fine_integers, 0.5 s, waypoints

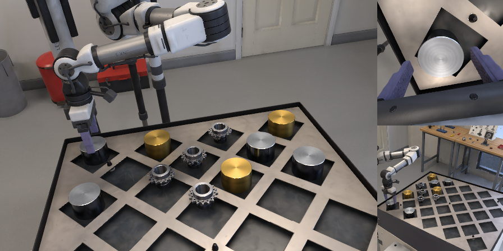R 477 -233 56, 11 -5 -99, 90 -41 12, 91. Base. Camera 1230 -342 676, -66 37 -65, 55 83 -8
47681,-23335,5573,25541,16378,965,9063,0,0,0

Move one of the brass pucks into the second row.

56639,-8412,5765,25573,16365,1055,9363,4,-1,1
